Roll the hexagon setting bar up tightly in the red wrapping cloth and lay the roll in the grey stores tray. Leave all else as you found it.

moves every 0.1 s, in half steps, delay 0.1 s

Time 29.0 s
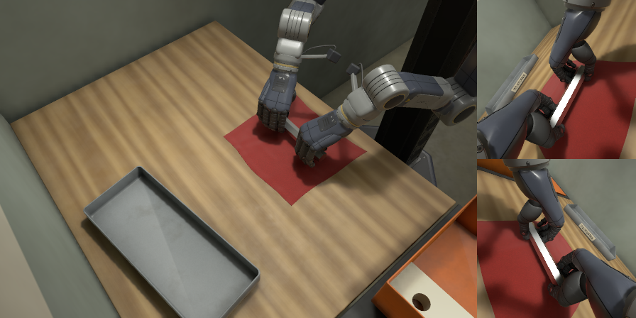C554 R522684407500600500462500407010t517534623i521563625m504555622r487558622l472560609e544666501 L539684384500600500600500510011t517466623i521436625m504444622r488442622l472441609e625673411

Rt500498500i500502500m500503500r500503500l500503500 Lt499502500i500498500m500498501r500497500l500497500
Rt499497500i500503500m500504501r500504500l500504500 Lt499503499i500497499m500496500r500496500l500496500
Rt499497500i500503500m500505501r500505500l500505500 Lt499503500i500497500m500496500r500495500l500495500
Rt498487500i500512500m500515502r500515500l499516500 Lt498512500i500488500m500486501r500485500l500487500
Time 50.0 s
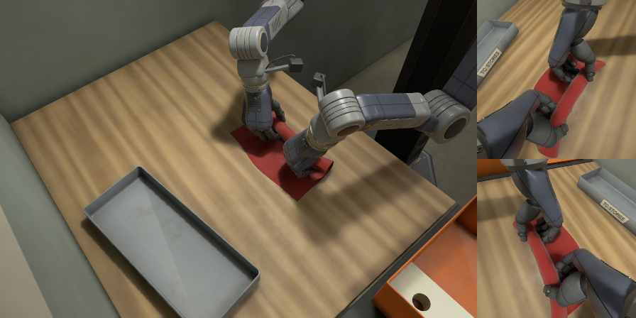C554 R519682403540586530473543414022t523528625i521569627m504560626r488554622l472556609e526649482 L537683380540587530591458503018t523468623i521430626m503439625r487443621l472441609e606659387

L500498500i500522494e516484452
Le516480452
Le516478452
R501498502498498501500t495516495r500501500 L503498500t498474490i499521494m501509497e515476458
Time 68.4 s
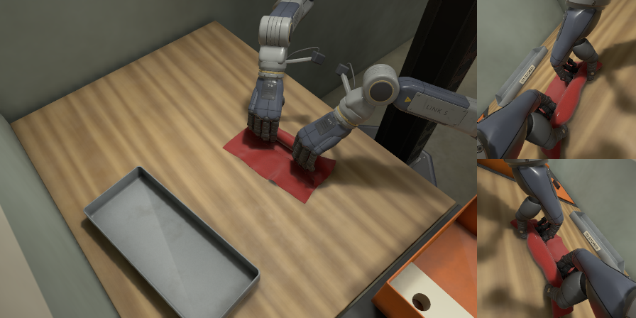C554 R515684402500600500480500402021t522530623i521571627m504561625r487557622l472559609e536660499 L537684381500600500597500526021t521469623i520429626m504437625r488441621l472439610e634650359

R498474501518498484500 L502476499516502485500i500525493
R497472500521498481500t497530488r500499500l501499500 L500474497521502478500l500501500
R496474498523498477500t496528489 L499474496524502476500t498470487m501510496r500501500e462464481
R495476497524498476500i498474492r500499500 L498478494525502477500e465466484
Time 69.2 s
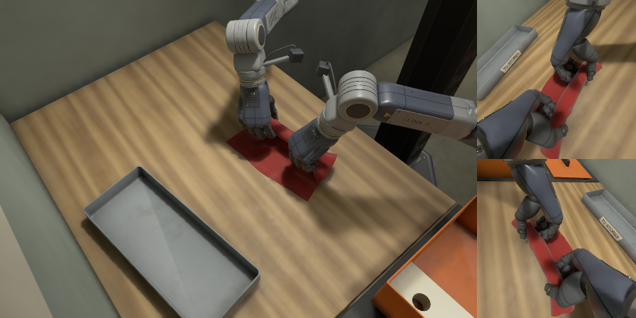C554 R514678401529590531485536408019t523531623i522570627m504560625r487555622l473558609e522645483 L536678380529591531591464520020t522469623i520429626m504437626r488443621l472441610e622641355

R493512495502500499500t496524491 L495514494502500499500
R496512498492500506500i499476493l500499500 L499514496492502506500
R498510501484498512500t496523492r500499500 L500510497486502514500
R498506501482498516500i499477493e506520531 L502506499484502518500i500525493
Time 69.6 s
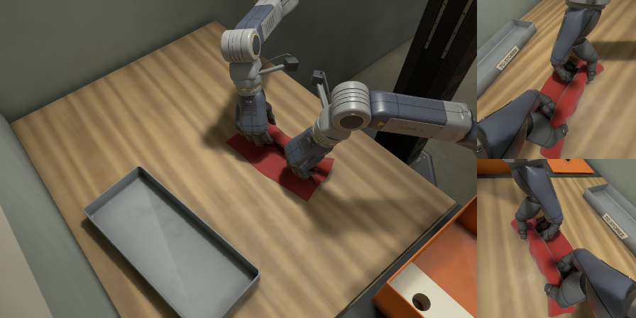C554 R513682400529591531485536408020t523531624i521570627m504560625r487555622l473557609e522644480 L535682379528591530591465521020t522468623i520430626m504437626r488443621l472441610e620641355

R500502503487500510500 L503502500489500511500
Rm500493498 Lt497471488
Rt495522493i499477494 Lr500501500
R498498501498498501500 L502498499500502500500
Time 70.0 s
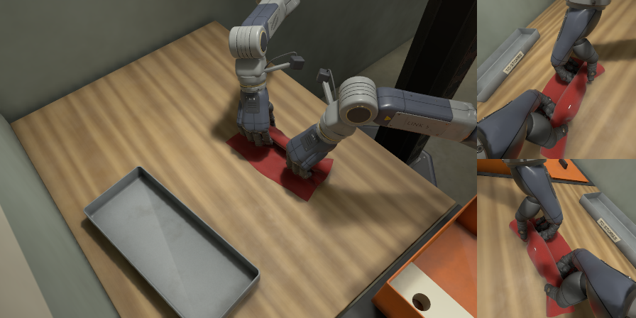C554 R513683400524594524483529406020t523530624i521570627m504560625r487555622l473557609e523647484 L535683379522595524593472523020t522469623i519430626m504437626r488443621l472441610e623643356

Lt497472489i501524493
Lt497473489i501523493
Rt496521494i500479494m500495498 L503498500498500501500t498474490i501522494m500509496
R499496506493500508500t495514496i500486496m500500499r500505501l499504501 L504496502493502508500t496482494i501516496m500504498r499495501l500496500
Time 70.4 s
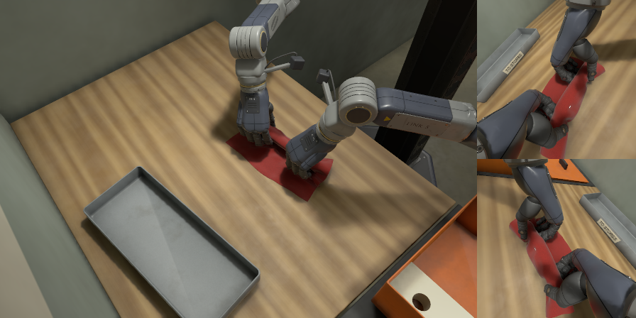C554 R513683399523594524483528406020t522529624i521569627m504559625r487554622l473557609e523647484 L535683378522595524593472523020t522469624i520430626m504438626r488443622l472441610e623643356

R501494507484500515500t493499499i500499498m500511500r500516501l498515501 L505496503484502515500t494500499i501503498m500493499r499487501l500489501
R503496508479498519500t493487500i500509498m500516500r500519500l498521500 L507498505479500519500t492514501i501492499m500485500r500484500l500484501e526508500
R503498508479498519500t493484500i500509498m500515500l501519499 L508498504479502519500t492517501i501491499m500485500r500482499l498482500
R502500506481500518500t495485500i500508499m500511500r500509499l501512499 L507500502482502516500t494517500i500492499m500489500l501487499
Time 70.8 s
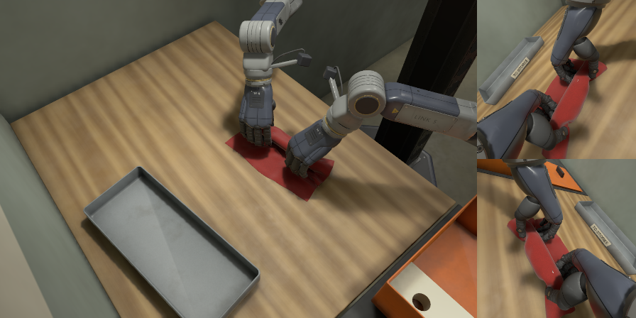C554 R513683400512598513481515403035t517523624i521574626m504571625r487570622l471573610e526651490 L535683378512599512596486525034t518476624i521425626m504428625r487430622l472428611e627645356

R504504505484500515500t498493500i500504500r500508499l502506499 L505504503486500514500t498508500i500496500m500495500
R502504503486500511500t500499500i500501500 L504504505489500511500t500502500i500499500
R502500503491500507500 L504500505492500509500i500501500
R502486503495498504500i500499500r500501500 L502486503494500505500i500501500
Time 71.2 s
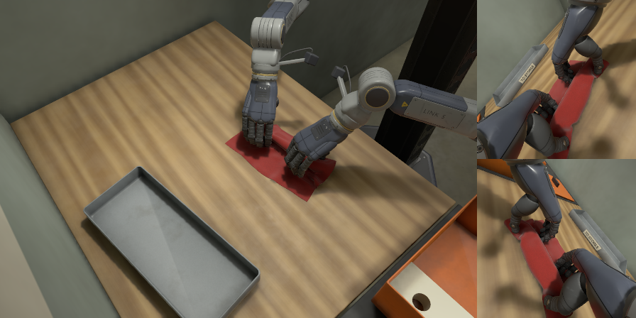C554 R513684400502600502480502402052t515513624i521580625m504579625r487580621l473582609e532657496 L535683379502600502597498526052t515487624i521420625m504421625r487420621l473418610e632648357

R504470502t500501500 L501470502t500499500
R501458502 L501460502
R500456500 L501456502
R501460502 L501458502
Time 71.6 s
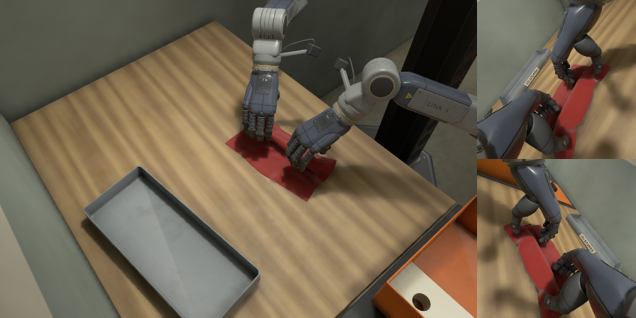C554 R512677400501600500481501402050t515514624i521579625m504579625r487580621l473582609e531656496 L536677379500600500597500526050t515486624i521420625m504421625r487420621l473418610e632647357

R503466500e481482495 L501468502e490480487
R503480500 L501480502
hold
hold
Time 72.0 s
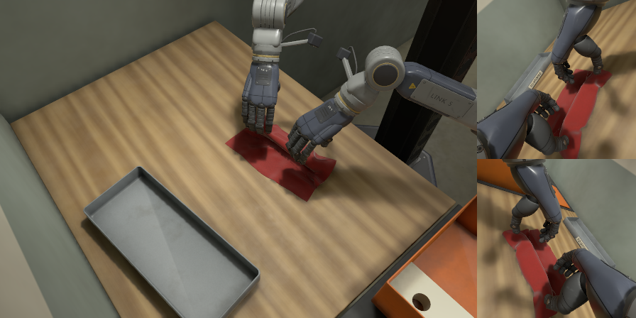C554 R513671400501600500481501402050t515514624i521579625m504579625r487580621l473582609e527653495 L535671379500600500597500526050t515486624i521420625m504421625r487420621l473418610e630643354

hold
R520506500494512505500t500493500i500508500m500508500r500507500l500507500 L514494479500506500500t500506500i500494500m500494500r500494500l500494500
R539512498485524510500t500485500i500515500m500515500r500515500l500510499 L525486455500512500500
R559516494476534514500l500509499 L536478433501516502500t500505500
R572520492470542516500l500505498 L544474417500520500500
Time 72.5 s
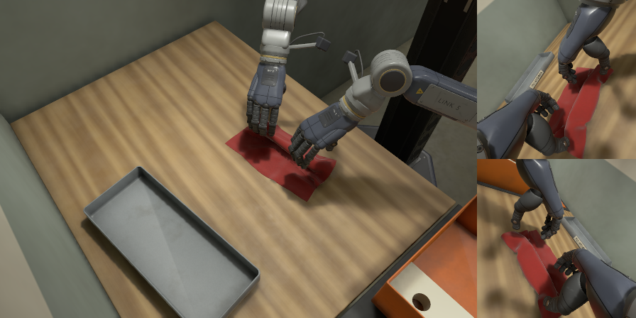C554 R516673400497600495472494404063t515508624i521587626m504586625r487587622l473589609e532657497 L538670374500600500598500521059t515490625i521416625m504416625r487416621l473413610e634643353

R575522489468544515500l500504498 L546474413500520500500l499499499e559476481
R571520490471542515500 L543474418500520500500l499498499
R555516492477534513500 L533480436500516500500l500500499
R538510496485522510500 L524486456500512500500
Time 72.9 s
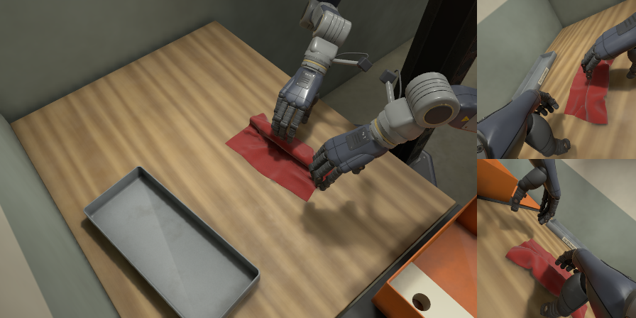C554 R532677396481595476445469422080t515499624i521594625m504594625r487595621l473592608e558672500 L547664355500600500600500506062t515492625i521415625m504415625r487415621l472412609e647638350

R518506501491512505500 L511492479l500501500
hold
R500500503 L500500503
hold
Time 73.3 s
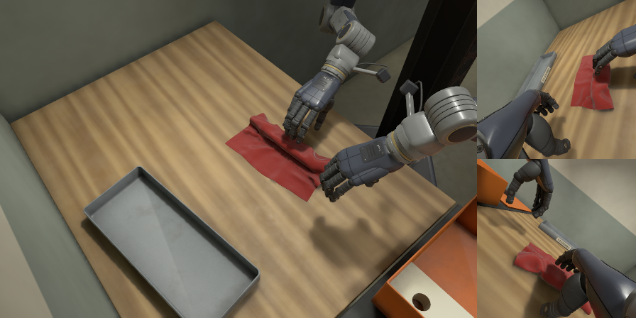C554 R537679395475592470438461432080t515499624i521594625m504594625r487595621l473592608e569674501 L551662349500600500600500501062t515492624i521415625m504415625r487415621l472412609e649637349

hold
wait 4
Rt503502501i500502500m500501500
Rt527516501i501515496m500508500r500503500 L500498503
Rt552543490i503528489m500525498r499512498l497509496
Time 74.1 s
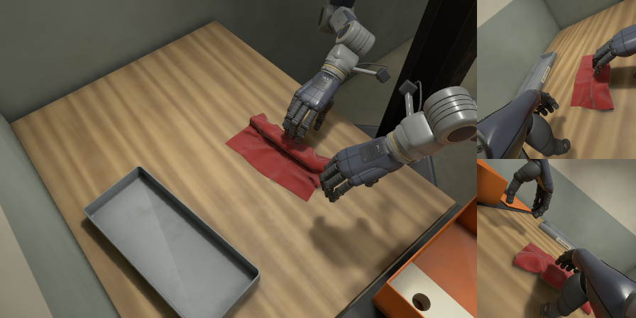C554 R536678395475592471438461431080t517500625i521595625m504595625r487595621l473592608e568674501 L551663349500600500600500501062t515492624i521415625m504415625r487415621l472412609e649637349

Rt554568471i504538479m500540492r497531491l493518491
Rt525580455i504534477m501544482r496538484l489524484
Rt496565458m501530483r497532483l489523481
Rt482540473i502509491m501514490r498519485
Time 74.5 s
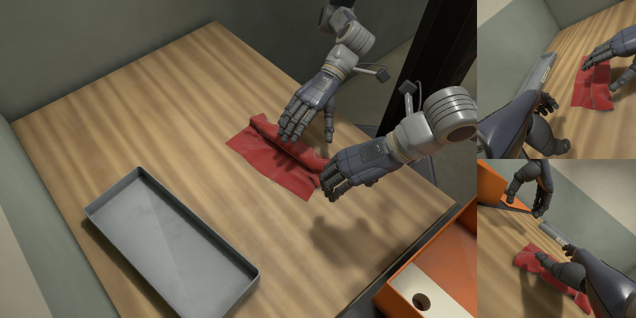C554 R536678395475592471438461431048t576576592i526638603m504640614r484630610l465611598e568674501 L550663349500600500600500501062t515492624i521415625m504415625r487415621l472412609e649637349

Rt484518489i501503496m500508492r499510490
Rt490506498m500505494
Rt519487501m500504495
Rt520489498m500502498l500503496
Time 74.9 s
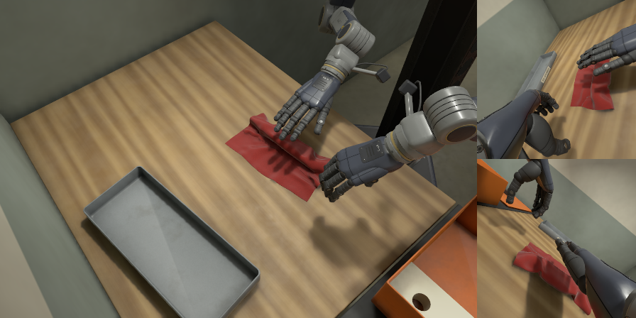C554 R536678395475592471438461431029t558603574i527643597m504652603r483644598l461619590e568674501 L550663349500600500600500501062t515492624i521415625m504415625r487415621l472412609e649637349

Rt523487496
Rt522485493
Rt521483493l499503496
Rt519482493
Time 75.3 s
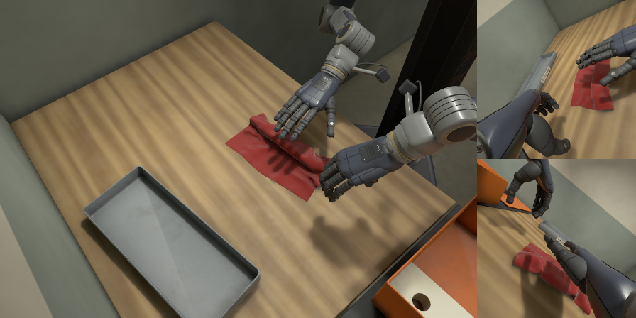C554 R536678395475592471438461431048t588585570i527643597m504653602r483645597l461620589e568674501 L550663349500600500600500501062t515492624i521415625m504415625r487415621l472412609e649637349

Rt515483494l499503496
Rt513483494l499503496
Rt512483493
Rt510483493l499503496
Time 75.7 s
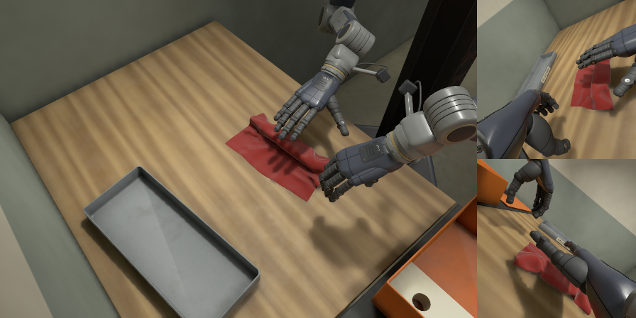C554 R536678395475592471438461431069t607564562i527643597m504653602r483645597l460621588e568674501 L550663349500600500600500501062t515492624i521415625m504415625r487415621l472412609e649637349

Rt509483492
Rt508482492
Rt507481491l500503496
R500510503t505482492
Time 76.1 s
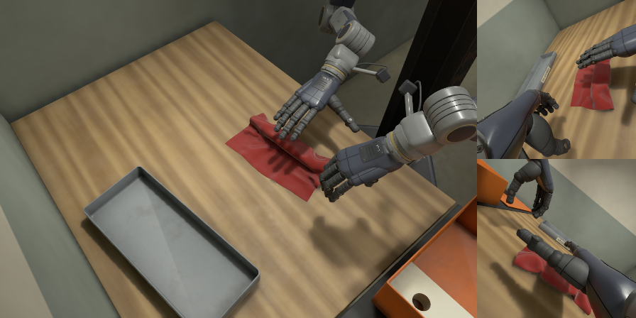C554 R536678395475592471438461431090t618543553i527643597m504653602r483645597l460621587e568674501 L550663349500600500600500501062t515492624i521415625m504415625r487415621l472412609e649637349

R501532502t504483492
R501548502500502500500t503484492l499503496
R502554503
R502552503l499503496
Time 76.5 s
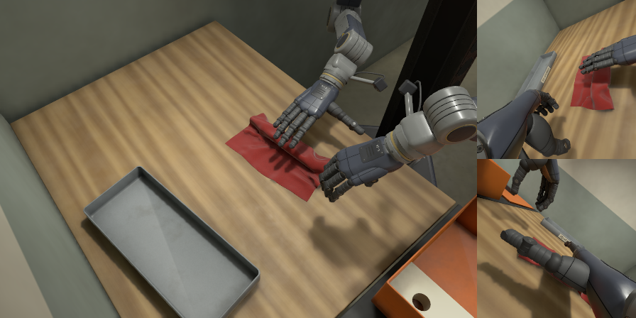C554 R536686395474592471438461432096t623523543i527643597m504653602r483645597l460622586e575675502 L550663349500600500600500501062t515492624i521415625m504415625r487415621l472412609e649637349

R501546502t500498499l499503496
R501538502
R500532503
R500524503l500500499
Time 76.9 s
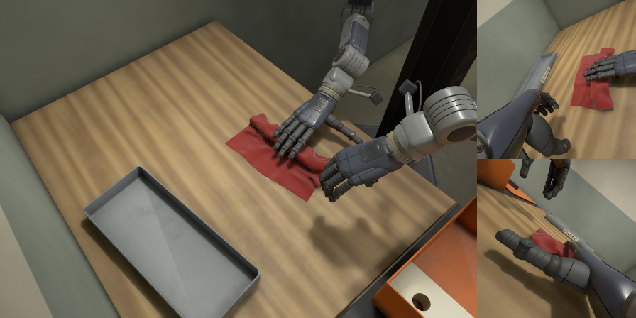C554 R537696395475592471438461432096t623519541i527643597m504653602r483645597l459625583e585675503 L550663349500600500600500501062t515492624i521415625m504415625r487415621l472412609e649637349

R500512503
R502508503
Rl500500501 L500500503
hold
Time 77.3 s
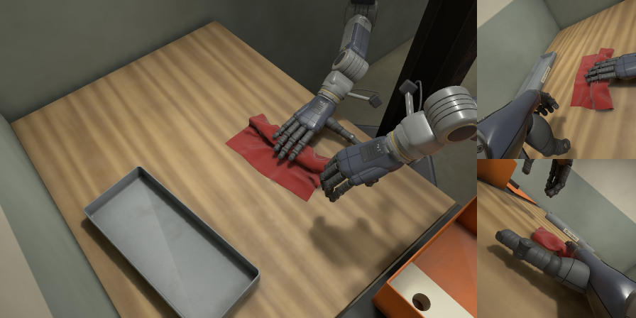C554 R536698395473592470439460432096t623519541i527644596m504653602r483645597l459626581e587675503 L551663349500600500600500501062t515492624i521415625m504415625r487415621l472412609e649637349

hold
R500506500l500497504
R495506497l501496505
R491508492
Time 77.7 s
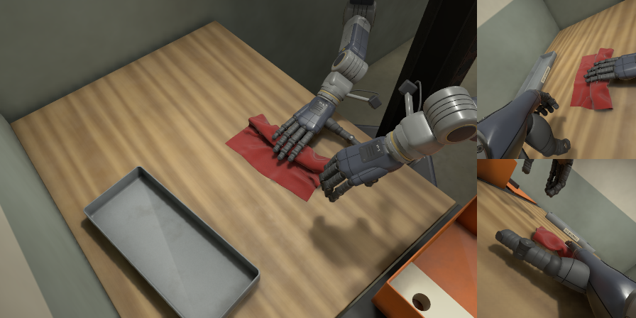C554 R536698395473592470439460432096t623519541i527645595m504653602r483645597l459627580e586675503 L551663349500600500600500501062t515492624i521415625m504415625r487415621l472412609e649637349

R484508487l501496505
R481508482
R477508477
R475508474
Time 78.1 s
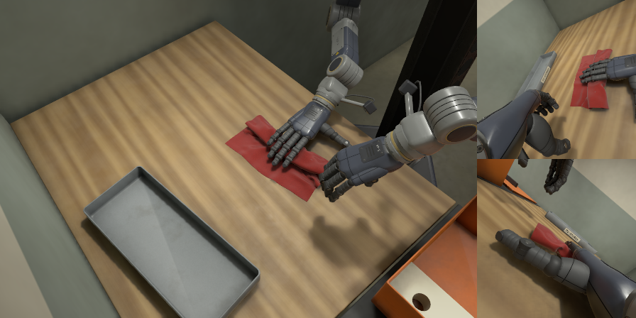C554 R532699391473592471439460432096t623519541i527644596m504653602r483645597l460625583e574675502 L550663349500600500600500501062t515492624i521415625m504415625r487415621l472412609e649637349

R473508473
R475508474
R473508475
R472508474l499498502
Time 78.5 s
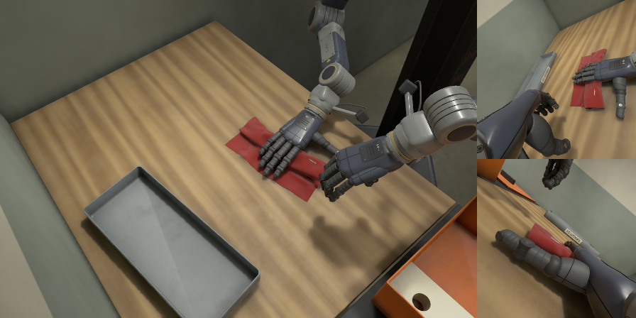C554 R526700385473592471438460432096t623519541i527643596m504653602r483645597l460624584e560672497 L551663349500600500600500501062t515492624i521415625m504415625r487415621l472412609e649637349

R473508473
R473508475
R477510480l500501500
R484492487
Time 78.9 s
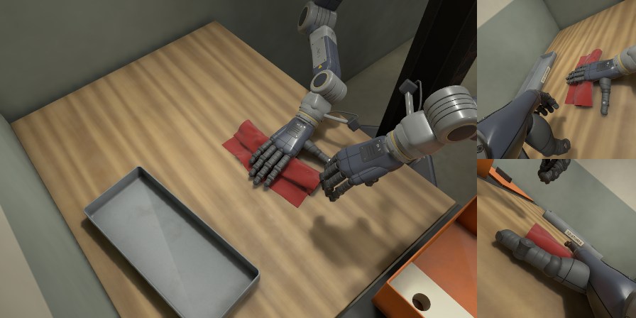C554 R521700379473592470438460432096t623519541i527643596m504653602r483645597l460622586e552669492 L551663349500600500600500501062t515492624i521415625m504415625r487415621l472412609e649637349

R492462496
R502440503l500500499
R514442514l500501498
R498510501l500502497
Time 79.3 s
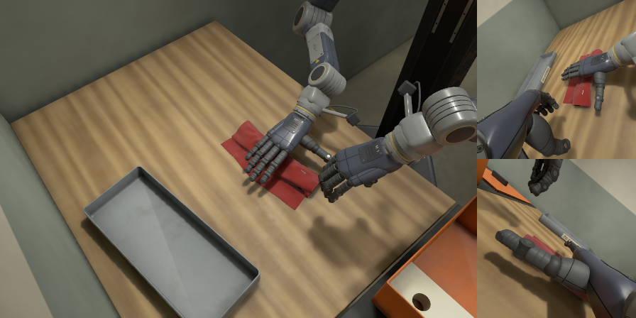C554 R520692378474592471438461432096t623519541i527643597m504653602r483645597l460623586e549668490 L550663349500600500600500501062t515492624i521415625m504415625r487415621l472412609e649637349

Rl500503496
hold
Rl499503496
hold
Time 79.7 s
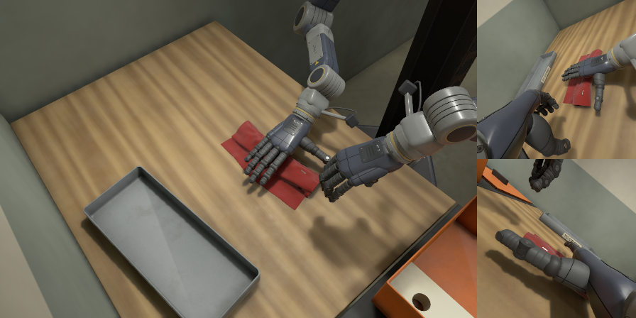C554 R519695378474592471438461432096t623519541i527643597m504653602r483645597l460623585e550668490 L550663349500600500600500501062t515492624i521415625m504415625r487415621l472412609e649637349

R504496505
R511482514l500500499
R520472522498500501500
R530484535
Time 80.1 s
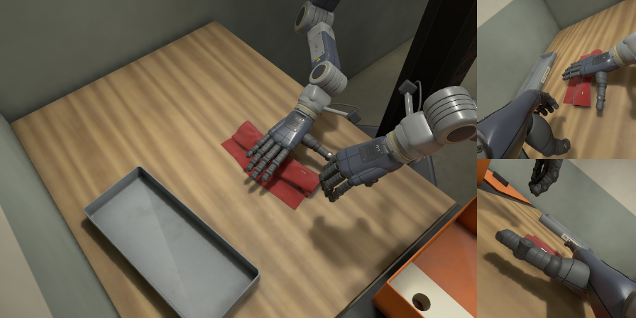C554 R521692379474592471438461432096t623519541i527643597m504653602r483645597l459624584e550668490 L550663349500600500600500501062t515492624i521415625m504415625r487415621l472412609e649637349

R535504538500500503500l500502497
R525520529e535514526
R511528514
R502532503
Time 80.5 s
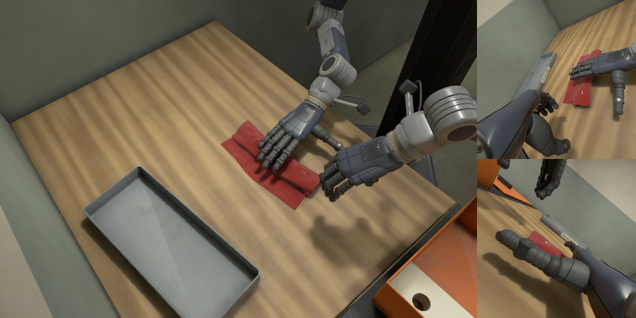C554 R527694386473591470439460432096t623519541i527643597m504653602r483645597l460624585e559672497 L551663349500600500600500501062t515492624i521415625m504415625r487415621l472412609e649637349

R501530502
R501516502
Rl499501498
Rl499501498
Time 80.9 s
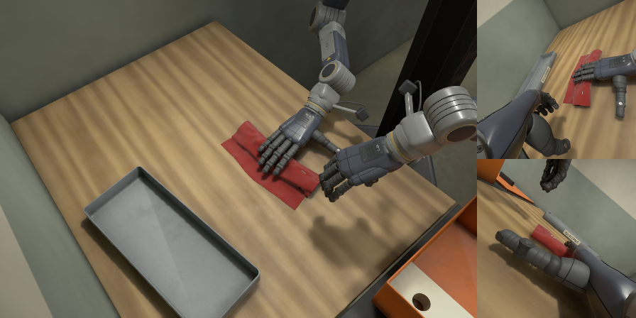C554 R527698386472591470439459432096t623519541i527643597m504653602r483645597l460626582e561673498 L551663349500600500600500501062t515492624i521415625m504415625r487415621l472412609e649637349

Rl499501499
hold
R497506500l500499501
R493504495l501498503
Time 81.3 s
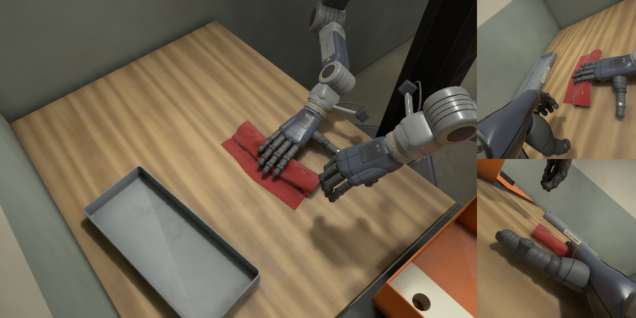C554 R527699385472591470439459432096t623519541i527644596m504653602r483645597l459627580e561673497 L550663349500600500600500501062t515492624i521415625m504415625r487415621l472412609e649637349

R489506489l501497504
R483506485l501497504
R477508480
R475508474l500497504
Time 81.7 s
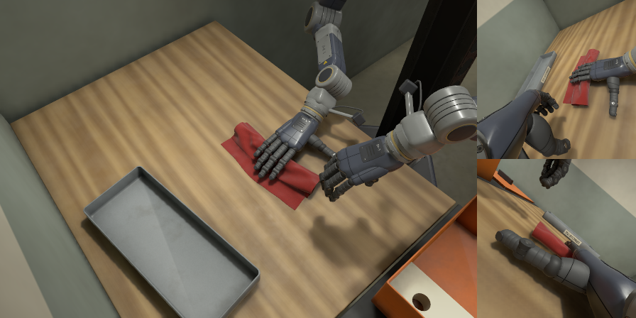C554 R524699383472591470439459432096t623519541i527643596m504653602r483645597l460625583e558672495 L551663349500600500600500501062t515492624i521415625m504415625r487415621l472412609e649637349

R472508471l500498502
R471510472
R471510472
R471508472
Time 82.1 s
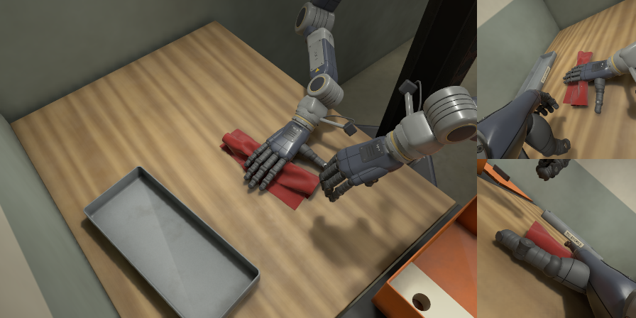C554 R518700376472591470439459432096t623519541i527643597m504653602r483645597l460623584e550668489 L551663349500600500600500501062t515492624i521415625m504415625r487415621l472412609e649637349

R471508472
R471510472
R473510475
R477508480502500496500
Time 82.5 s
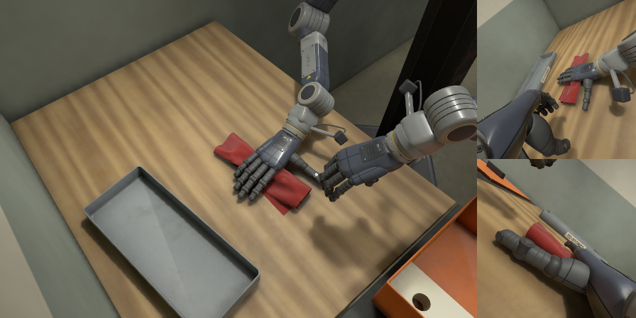C554 R512700369472591470439459432096t623519541i527643597m504653602r483645597l460623585e545665483 L551663349500600500600500501062t515492624i521415625m504415625r487415621l472412609e649637349

R483488488
R492460496
R502440506
R515442516
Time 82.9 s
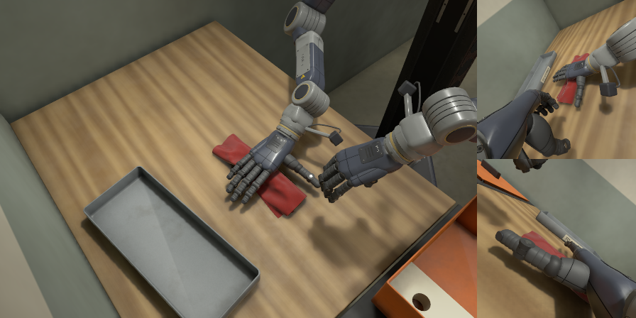C554 R509695367474592471438461432096t623519541i527643597m504653602r483645597l460623585e542662479 L550663348500600500600500501062t515492624i521415625m504415625r487415621l472412609e649638349

R515460516
R507484509
hold
hold
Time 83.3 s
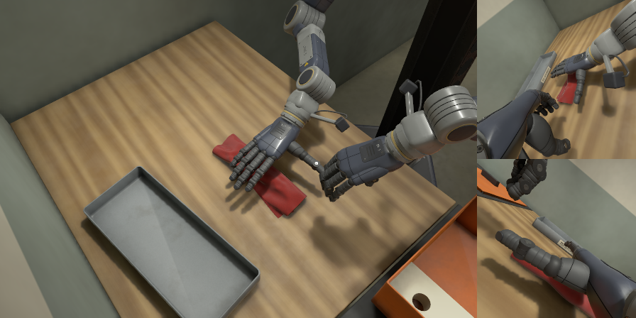C554 R511688369474592471438461432096t623519541i527643597m504653602r483645597l460623585e542662481 L551663349500600500600500501062t515492624i521415625m504415625r487415621l472412609e649637349

R502498503
R514502514498498501500
R527508527
R532514534
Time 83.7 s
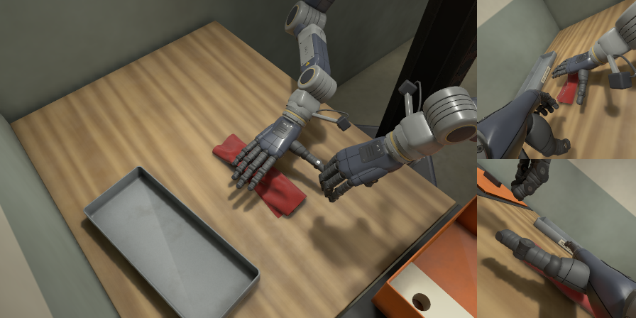C554 R513689371474592470439460431096t623519541i527643597m504653602r483645597l460623585e543663483 L550663349500600500600500501062t515492624i521415625m504415625r487415621l472412609e649637349

R530520532
R520526522e518512519
R510530510
R501530504
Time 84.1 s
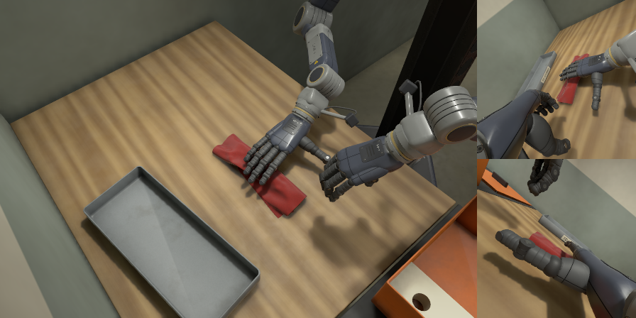C554 R518694377473592470439460432096t623519541i527643597m504653602r483645597l460623585e549668489 L551663349500600500600500501062t515492624i521415625m504415625r487415621l472412609e649637349

R501526502
R501514502
hold
hold
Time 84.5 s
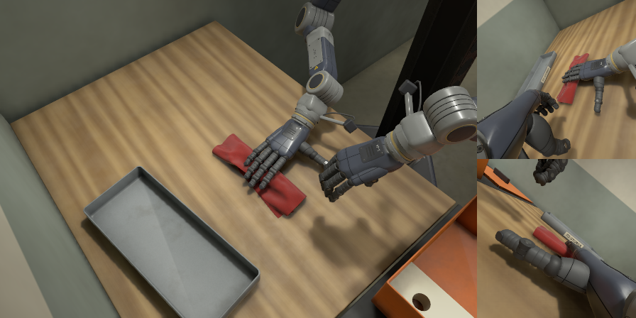C554 R518698377473591470439460432096t623519541i527644596m504653602r483645597l460624584e550668489 L550663349500600500600500501062t515492624i521415625m504415625r487415621l472412609e649637349

hold
R497506500
R493510495
R489510489
R483510485
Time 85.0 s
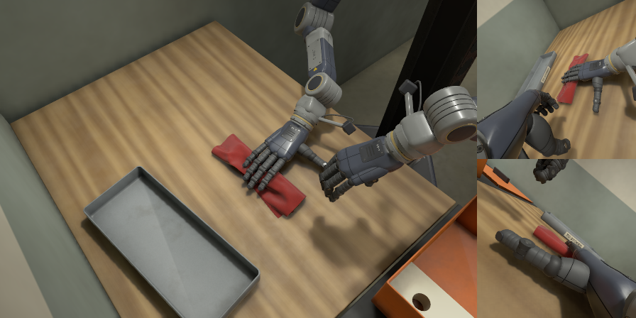C554 R517699375473591470439459432096t623519541i527644596m504653602r483645597l460624583e550668489 L551663349500600500600500501062t515492624i521415625m504415625r487415621l472412609e649637349

R480508480
R475508474
R472508471
R469508471
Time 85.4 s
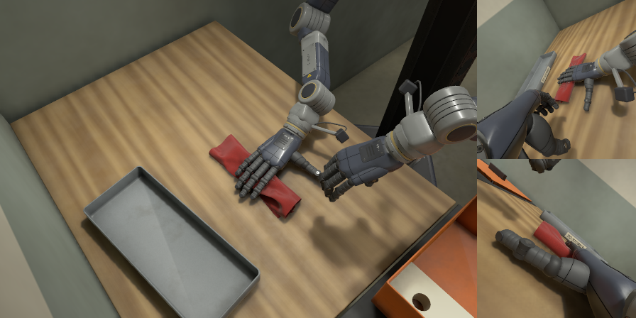C554 R512700370473591470439459432096t623519541i527644596m504653602r483645597l460623584e546665484 L550663349500600500600500501062t515492624i521415625m504415625r487415621l472412609e649637349

R469508471
R471508472
R471508472
R468510472
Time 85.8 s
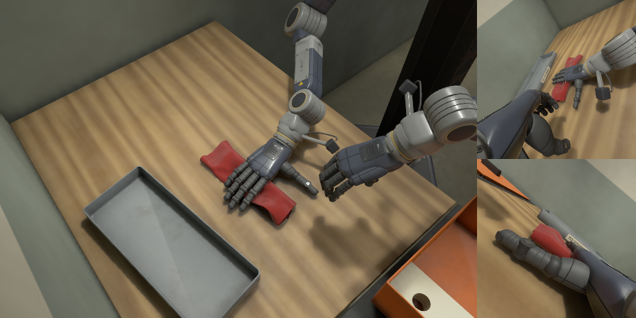C554 R506700363473591470439459432096t623519541i527643596m504653602r483645597l460623585e542661477 L551663349500600500600500501062t515492624i521415625m504415625r487415621l472412609e649637349

R471510472
R475508479
R483492488
R492462496
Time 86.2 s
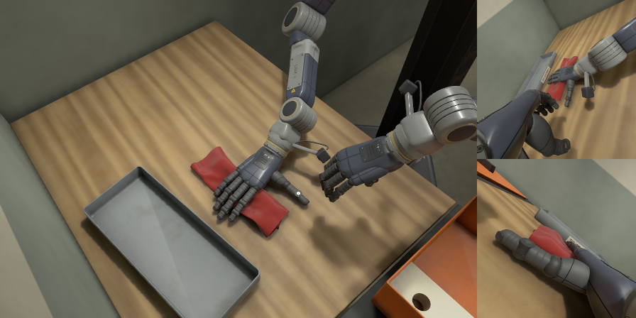C554 R501700358473591470439459432096t623519541i527643597m504653602r483645597l460623585e540656470 L551663349500600500600500501062t515492624i521415625m504415625r487415621l472412609e649637349

R502440503
R512442516
R502496503
hold
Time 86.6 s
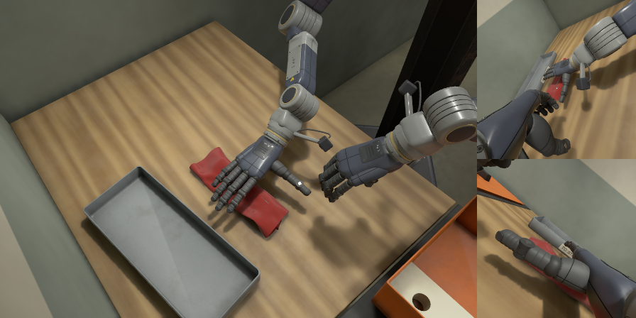C554 R501690358473592470439460432096t623519541i527643597m504653602r483645597l460623585e538656471 L550663349500600500600500501062t515492624i521415625m504415625r487415621l472412609e649637349

hold
hold
hold
R501500504
